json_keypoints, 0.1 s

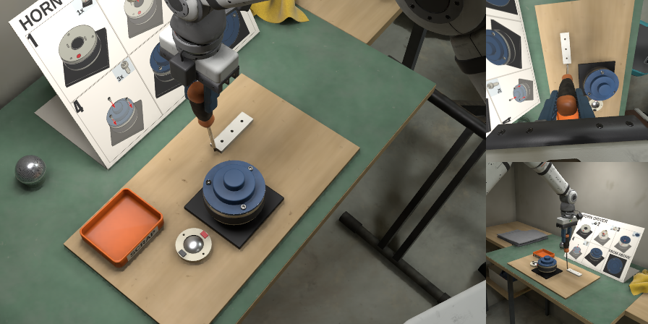R 602 259 184, 0 2 -100, -91 -41 -1, 29. Camera 0 494 1014, 48 -24 -84, -45 -89 1
{"arm": {"points": [602.0, 256.8, 304.1, 624.6, 269.0, 184.3, 579.8, 248.8, 183.9]}}

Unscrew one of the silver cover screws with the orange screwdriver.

{"arm": {"points": [610.9, 234.9, 303.8, 620.2, 239.1, 183.8, 601.7, 230.7, 183.8]}}
